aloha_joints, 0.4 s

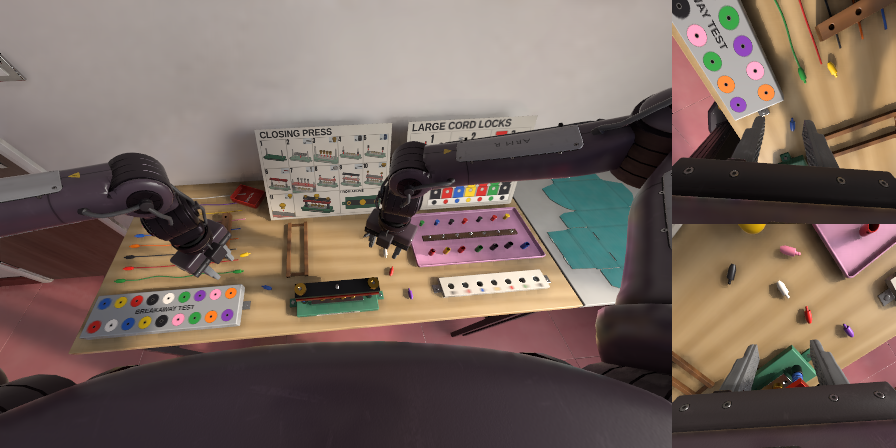R joints 102 34 -120 111 -65 1 16, 417 -139 128, -1 0 -100, -53 -85 1, 57. L joints 113 66 -128 126 -71 -2 -149, 366 273 157, 0 0 -100, 90 -43 0, 42. Torso joints 792. Base. Head -2 56. Camera 126 -1 691, 55 -2 -83, -3 -100 0
[1.970, 1.145, -2.230, 2.196, -1.236, -0.036, -2.593, 0.38, 1.777, 0.601, -2.102, 1.943, -1.129, 0.016, 0.286, 0.52, 0.792, 0.000, 0.000, 0.000, -0.028, 0.981]

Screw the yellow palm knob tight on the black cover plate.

[1.971, 1.146, -2.230, 2.197, -1.236, -0.036, -2.593, 0.38, 1.815, 0.553, -2.217, 1.788, -1.023, 0.095, -0.382, 0.52, 0.792, 0.000, 0.000, 0.000, -0.030, 0.981]
